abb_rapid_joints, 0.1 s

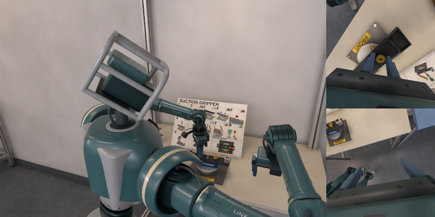R joints 82 81 -64 127 -87 84 18, 399 -300 1104, 34 18 -92, 47 -88 1, 110. L joints 87 33 -101 89 -92 77 -152, 498 152 920, 0 0 -100, 48 88 0, 31. Torso joints 438. Base. Camera -257 -634 1644, 52 76 -39, 81 -59 -6
T_ROB_R: MoveAbsJ [82.1,81.5,-63.9,127.0,-87.2,83.6,18.0], vmax, fine, tool0;
T_ROB_R: g_MoveTo 110.0;
T_ROB_L: MoveAbsJ [87.2,33.5,-101.4,89.2,-92.1,77.0,-152.2], vmax, fine, tool0;
T_ROB_L: g_MoveTo 30.8;
Set_torso [438.4];
Set_base [0.0,0.0,0.0];

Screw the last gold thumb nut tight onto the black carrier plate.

T_ROB_L: MoveAbsJ [86.6,33.6,-100.6,89.3,-92.6,77.5,-124.2], vmax, fine, tool0;
